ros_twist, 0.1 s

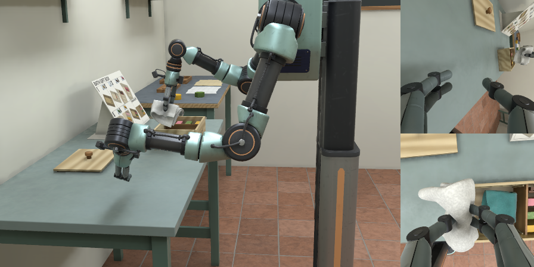R 505 -393 189, 21 0 -98, -2 -100 0, 14, tips 0 -23 146, 12 8 147, -12 8 146. L 521 141 112, 15 -79 -60, -21 -61 76, 50, tips 0 34 146, 12 -33 147, -12 -33 147. Base. Camera 110 1551 563, 13 -96 -24, -99 -13 -2

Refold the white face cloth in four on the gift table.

right_twist: {linear: {x: 0.025, y: 0.076, z: -0.004}, angular: {x: 0.00, y: 0.00, z: 0.00}}
right_gripper: {position: 0.000}
right_thumb: {thumb_x: 0.000, thumb_y: 0.000, thumb_z: 0.000}
right_index: {index_x: 0.000, index_y: 0.000, index_z: 0.000}
right_middle: {middle_x: 0.000, middle_y: 0.000, middle_z: 0.000}
left_twist: {linear: {x: 0.000, y: 0.000, z: 0.000}, angular: {x: 0.00, y: 0.00, z: 0.00}}
left_gripper: {position: 0.050}
left_thumb: {thumb_x: 0.000, thumb_y: 0.000, thumb_z: 0.000}
left_index: {index_x: 0.000, index_y: 0.000, index_z: 0.000}
left_middle: {middle_x: 0.000, middle_y: 0.000, middle_z: 0.000}
cmd_vel: {linear: {x: 0.000, y: 0.000}, angular: {z: 0.00}}
